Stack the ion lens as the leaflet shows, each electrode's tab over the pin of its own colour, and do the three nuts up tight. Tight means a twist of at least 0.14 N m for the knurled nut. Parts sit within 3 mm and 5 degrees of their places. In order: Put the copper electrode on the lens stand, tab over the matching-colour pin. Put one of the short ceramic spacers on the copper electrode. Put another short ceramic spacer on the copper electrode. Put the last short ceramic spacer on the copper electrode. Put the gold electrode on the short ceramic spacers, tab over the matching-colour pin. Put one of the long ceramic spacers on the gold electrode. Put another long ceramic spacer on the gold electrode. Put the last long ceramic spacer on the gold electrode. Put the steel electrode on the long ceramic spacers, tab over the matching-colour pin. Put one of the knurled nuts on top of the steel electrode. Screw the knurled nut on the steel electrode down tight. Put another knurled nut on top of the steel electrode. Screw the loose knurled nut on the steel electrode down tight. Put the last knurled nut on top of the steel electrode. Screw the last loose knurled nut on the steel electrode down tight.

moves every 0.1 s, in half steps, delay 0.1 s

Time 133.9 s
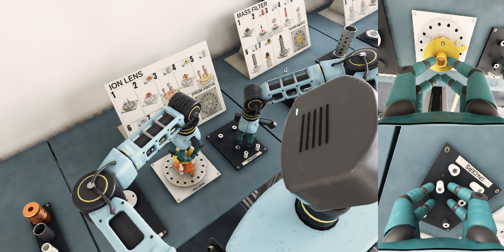C551 R549719410499600499465499406023t518480631i519520631m481520631r481480631e616631399 L493694377500600499576501565016t519516631i519484631m481495627r481507627e451640313

L499506496
hold
hold
hold
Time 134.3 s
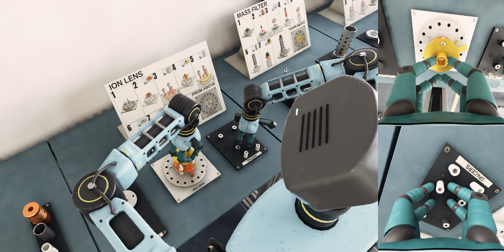C551 R549719410499600499465499406023t518480631i519520631m481520631r481480631e616631399 L493696377500600499576501565016t519517631i519485631m481495627r481507627e451641313

Rt500505500i500496500m500495500r500505500 L500506498
R500498500t500509500r500509500 L499514496
Rt500504500i500496500r500504500 L501522496
Rt500504500i500496500m500495500r500504500 L501528496
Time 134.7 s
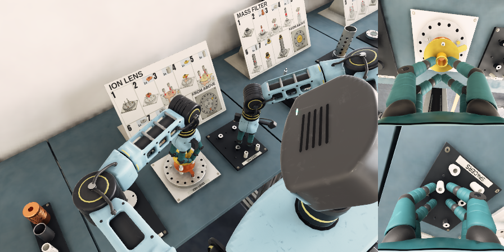C551 R549719410499600499465499406017t518484631i519518631m481517631r481483631e616631399 L493697377500600499576501565016t519517631i519485631m481495627r481508627e451641313

Rt500503500i500496500m500495500r500503500 L499528496
Ri500496500 L500526498
Rt500501500i500499500m500499500r500501500 L500520498
Rt500504498i500493497m500494497r500506497 L500514498
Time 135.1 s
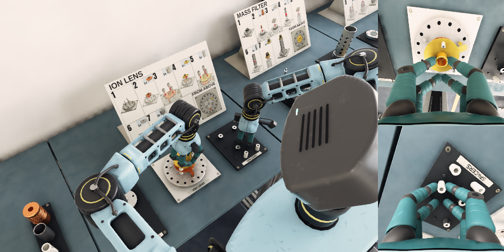C551 R549719410499600499465499406011t518488631i519515631m481512631r481488631e616631399 L493702377500600499576501565016t519517631i519485631m481495627r481508627e451643313

Rt500508496i500487494m500489495r500511495
Rt500510495i500484492m500486493r500514493 Li500517493
Rt500509496i500485493r500510495
Ri500484494r500509496
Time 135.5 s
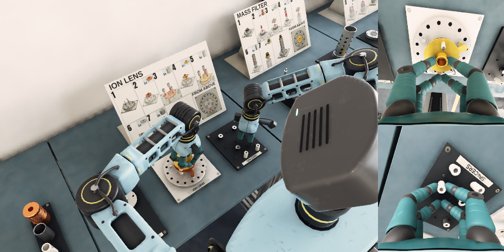C551 R549719410499600499465499406008t518489630i519513630m481506628r481494628e616631399 L493703377500600499576501565016t519517631i519485631m481495627r481507627e451644313

Rt500509496m500491496
hold
Lt500494498i500509497m500503499r500497499
Lt499500500i500500499m500499500r500499500
